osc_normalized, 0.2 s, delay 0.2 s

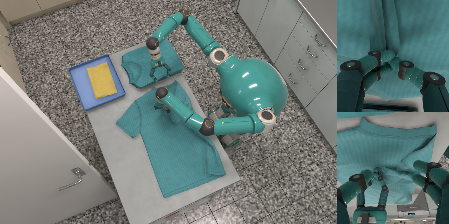R 436 -309 126, 2 47 -88, -100 5 0, 60, tips 0 -39 146, 12 38 147, -12 38 147. L 509 -171 47, -4 -12 -99, 100 -5 -3, 0, tips 0 5 143, 12 -6 145, -12 -7 146. Base. Camera 844 559 1794, -18 -36 -92, -88 47 -1

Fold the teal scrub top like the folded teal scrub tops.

[0.000, 0.000, 0.000, 0.000, 0.000, 0.000, 0.04, 0.000, 0.000, 0.000, 0.000, 0.000, 0.000, 0.000, 0.000, 0.000, -0.011, 0.003, 0.052, -0.012, -0.002, 0.006, 1.00, 0.000, 0.000, 0.000, 0.000, 0.007, 0.001, 0.000, 0.000, 0.000, 0.000, 0.000, 0.000]
